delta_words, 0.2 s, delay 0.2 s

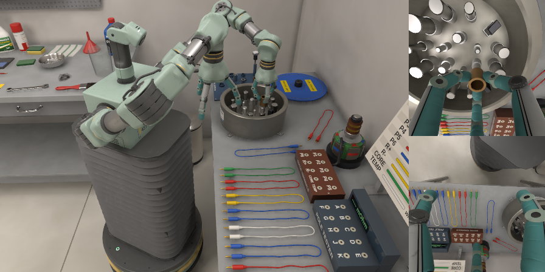R 15 544 853, 0 100 0, 45 0 89, 142, tips 0 -82 147, 71 41 147, -71 41 147. L 241 725 1160, 0 100 0, 84 0 54, 24, tips 0 20 145, 17 -10 145, -18 -10 145. Base. Camera 1707, -2 63 78, 100 2 0

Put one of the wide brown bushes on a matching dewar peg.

R right 0 tipaway 0 L down 8 tipright 1 close 15t500484492i480513488m521511488 B500500500
